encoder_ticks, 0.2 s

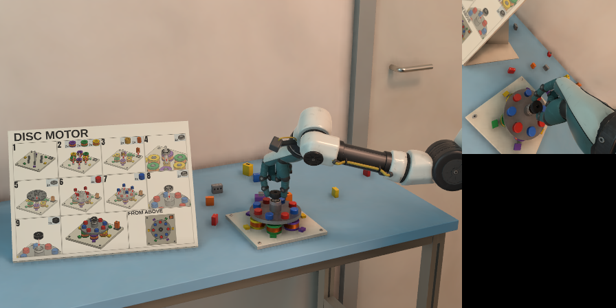R joints 38 -3 68 -32 -79 51, 615 -288 93, 2 -1 -100, 63 -78 2, 6, tips 1 33 124, 28 62 126, 7 45 69, -10 42 61, -21 41 56. Torso joints 369. Base. Camera 699 1291 781, 1 -94 -35, -100 -1 -1
2479,2017,2819,1688,1143,2629,6,1,33,124,28,62,126,7,45,69,-10,42,61,-21,41,56,369,0,0,2048

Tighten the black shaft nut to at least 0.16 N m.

2479,2017,2819,1688,1143,2629,0,14,39,122,20,56,123,7,45,68,-10,42,61,-22,41,55,369,0,0,2048
